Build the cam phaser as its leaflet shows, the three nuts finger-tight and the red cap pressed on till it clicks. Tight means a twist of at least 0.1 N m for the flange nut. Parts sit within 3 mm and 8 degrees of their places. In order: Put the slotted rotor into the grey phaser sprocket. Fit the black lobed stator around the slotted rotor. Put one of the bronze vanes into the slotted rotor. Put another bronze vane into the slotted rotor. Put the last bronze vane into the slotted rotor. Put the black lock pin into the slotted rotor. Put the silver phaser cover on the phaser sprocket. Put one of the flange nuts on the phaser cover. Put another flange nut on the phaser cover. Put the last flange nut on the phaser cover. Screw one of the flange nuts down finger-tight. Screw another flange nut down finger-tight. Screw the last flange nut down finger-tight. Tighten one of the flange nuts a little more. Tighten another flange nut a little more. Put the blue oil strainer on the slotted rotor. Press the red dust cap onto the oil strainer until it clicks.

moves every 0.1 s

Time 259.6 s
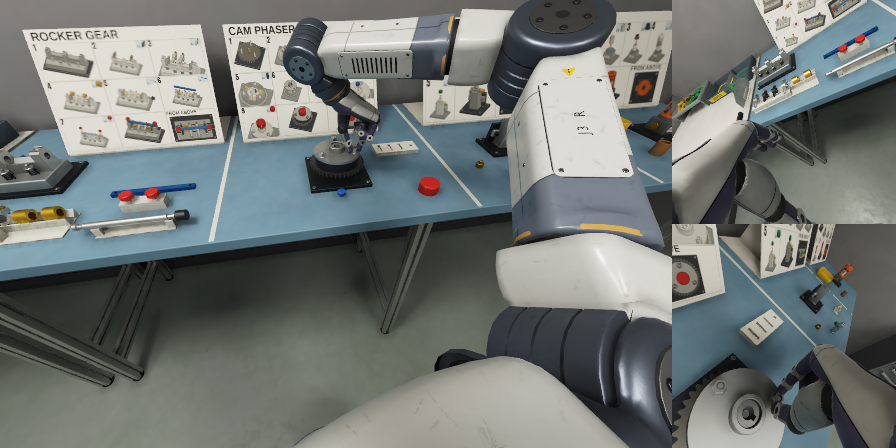C545 R510574384499600500596501528002t514534624i516557626m506545563r490543556l478542551e558518338 L368554253500600500551500414096t515512623i521394624m504394625r487393622l472396602e374549161 E469546

R499500500499557499500e456489499
R499500500499552499500e460489496
R499499500500532500500
R499499500
hold
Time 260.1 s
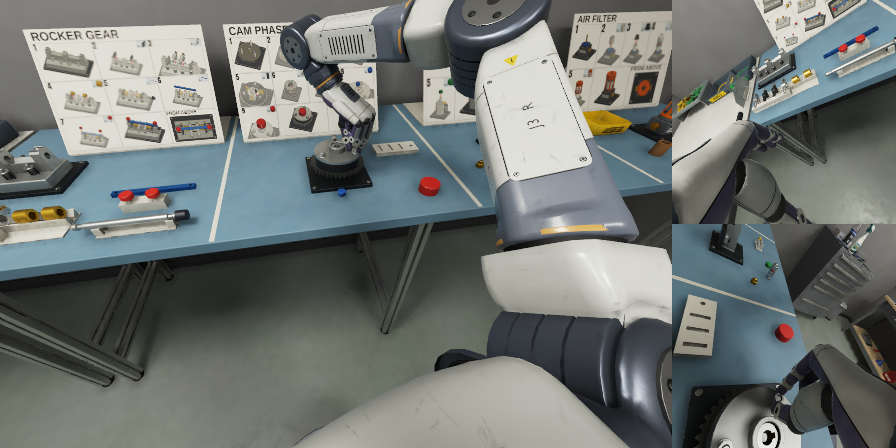C545 R510574384499600501592501460002t514534624i516557626m506545563r490543556l478542551e544515337 L368554253500600500551500414096t515512623i521394624m504394625r487393622l472396602e374549161 E469546

Rt504511496
R499499500500499500500t503508498i502491497
R499500500500494500500t500502499i500497499
R500500500500485500500t499498500i500501500
R500500501500469500500t499496500i499503500e512488494
